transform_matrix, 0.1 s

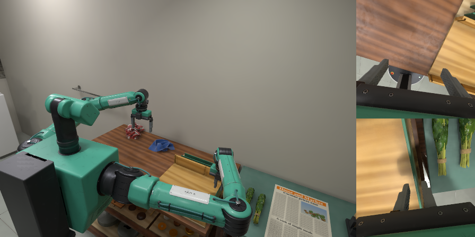R 460 -555 126, 0 0 -100, -16 -99 0, 24. L 545 -36 325, 0 0 -100, 0 -100 0, 110. Base. Camera -439 -625 912, 86 31 -41, 36 -93 5
right matrix: 0.988 -0.156 0.000 0.460 -0.156 -0.988 0.005 -0.555 0.000 -0.005 -1.000 0.126; gripper: 0.024
left matrix: 1.000 0.000 -0.002 0.545 0.000 -1.000 0.002 -0.036 -0.002 -0.002 -1.000 0.325; gripper: 0.110
base: 0.000 0.000 0.000

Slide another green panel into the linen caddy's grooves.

right matrix: 0.985 -0.173 0.000 0.463 -0.173 -0.985 0.006 -0.555 -0.001 -0.005 -1.000 0.126
left matrix: 1.000 0.000 -0.001 0.545 0.000 -1.000 0.001 -0.036 -0.001 -0.001 -1.000 0.325
